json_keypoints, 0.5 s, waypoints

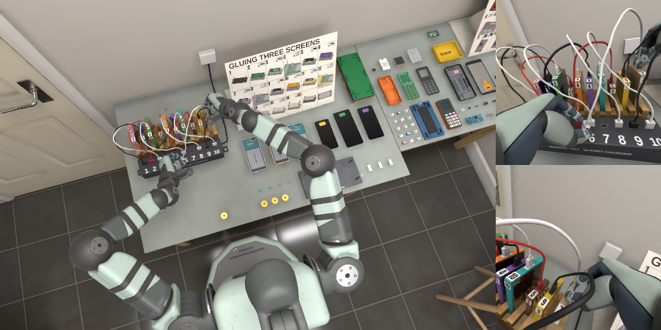R 690 14 178, 5 47 -88, 100 0 5, 1, tips 13 30 104, 15 48 105, 6 38 53, -8 36 47. L 556 148 128, 31 -54 -79, -87 -50 0, 4, tips 11 -27 105, 13 -51 105, 6 -38 52, -8 -36 47. Base. Camera 183 36 1253, 25 -10 -96, -28 -96 2
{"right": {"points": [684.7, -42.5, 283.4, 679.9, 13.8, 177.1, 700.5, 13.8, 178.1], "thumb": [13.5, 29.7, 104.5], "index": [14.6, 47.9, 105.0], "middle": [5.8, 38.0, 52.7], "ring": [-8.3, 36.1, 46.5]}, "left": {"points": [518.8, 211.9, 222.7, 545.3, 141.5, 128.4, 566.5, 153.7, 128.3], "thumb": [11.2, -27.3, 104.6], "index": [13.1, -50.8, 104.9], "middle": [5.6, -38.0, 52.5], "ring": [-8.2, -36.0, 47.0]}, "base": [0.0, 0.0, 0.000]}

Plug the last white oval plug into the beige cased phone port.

{"right": {"points": [684.5, -41.1, 280.4, 679.7, 14.3, 173.6, 699.7, 14.3, 174.6], "thumb": [13.9, 41.2, 100.0], "index": [15.6, 36.9, 100.5], "middle": [5.8, 38.0, 52.6]}, "left": {"points": [520.2, 212.0, 221.9, 548.5, 142.7, 127.6, 565.8, 152.7, 127.5], "thumb": [13.4, -37.6, 101.4], "index": [14.3, -41.7, 101.9], "middle": [5.5, -38.0, 52.4]}}
